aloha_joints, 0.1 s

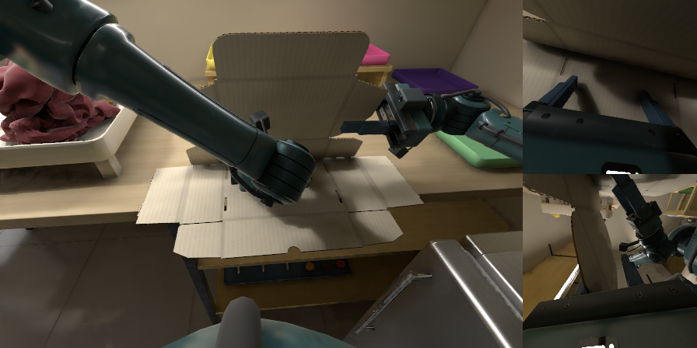R joints 66 65 -65 94 -11 62 -104, 467 -178 149, 2 100 1, -95 2 -31, 41. L joints 122 -3 -121 110 -115 68 -58, 462 -44 18, 72 1 -69, 1 -100 0, 110. Torso joints 257. Base. Head -4 42. Camera 112 -6 342, 74 -5 -67, -7 -100 0
[2.132, -0.044, -2.106, 1.926, -2.002, 1.195, -1.013, 1.00, 1.157, 1.137, -1.137, 1.644, -0.192, 1.090, -1.815, 0.37, 0.257, 0.000, 0.000, 0.000, -0.071, 0.732]

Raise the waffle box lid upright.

[2.119, -0.043, -2.113, 1.922, -1.999, 1.184, -1.017, 1.00, 1.184, 1.109, -1.151, 1.600, -0.198, 1.106, -1.740, 0.37, 0.257, 0.000, 0.000, 0.000, -0.071, 0.732]
